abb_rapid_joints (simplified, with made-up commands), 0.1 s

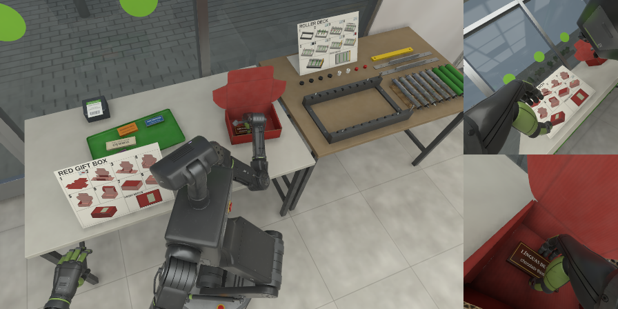R joints -41 7 96 107 49 -75 -9, -68 -647 22, 0 -2 -100, 37 -93 2, 56, tips 15 11 124, 21 81 125, 4 82 126, -13 80 122, -27 78 110. L joints 21 52 10 114 126 -82 -43, 356 218 283, 9 -61 -79, -10 78 -62, 51, tips 15 -14 124, 21 -79 125, 4 -80 125, -12 -80 122, -28 -82 109. Torso joints 376. Base. Camera -135 397 1319, 8 -55 -83, -99 -17 2
T_ROB_R: MoveAbsJ [-40.5,7.3,95.9,107.4,49.2,-74.7,-9.1], v10, fine, tool0;
T_ROB_R: g_MoveTo 55.6;
T_ROB_R: Set_thumb [14.9,10.9,124.2];
T_ROB_R: Set_index [21.0,81.4,125.5];
T_ROB_R: Set_middle [4.1,81.6,125.5];
T_ROB_R: Set_ring [-12.9,80.3,121.8];
T_ROB_R: Set_little [-27.0,77.8,109.6];
T_ROB_L: MoveAbsJ [20.9,52.4,9.8,114.3,125.6,-81.8,-42.6], v10, fine, tool0;
T_ROB_L: g_MoveTo 50.6;
T_ROB_L: Set_thumb [14.9,-13.9,124.4];
T_ROB_L: Set_index [21.0,-79.3,125.4];
T_ROB_L: Set_middle [4.1,-79.6,125.1];
T_ROB_L: Set_ring [-12.4,-79.9,121.5];
T_ROB_L: Set_little [-27.6,-82.1,109.3];
Set_torso [375.7];
Set_base [0.0,0.0,0.0];

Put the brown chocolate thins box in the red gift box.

T_ROB_R: MoveAbsJ [-42.0,9.2,99.0,109.8,50.8,-79.4,-6.9], v150, fine, tool0;
T_ROB_R: g_MoveTo 62.4;
T_ROB_R: Set_thumb [14.9,7.9,124.2];
T_ROB_R: Set_index [21.1,86.0,125.5];
T_ROB_R: Set_middle [4.0,85.8,125.6];
T_ROB_R: Set_ring [-12.9,86.1,121.8];
T_ROB_R: Set_little [-27.0,84.4,109.5];
T_ROB_L: g_MoveTo 50.7;
T_ROB_L: Set_thumb [14.8,-13.8,124.2];
T_ROB_L: Set_index [21.0,-79.5,125.5];
T_ROB_L: Set_middle [4.2,-79.9,125.1];
T_ROB_L: Set_ring [-12.4,-80.1,121.6];
T_ROB_L: Set_little [-27.7,-82.2,109.3];
Set_base [-0.1,-0.1,0.0];
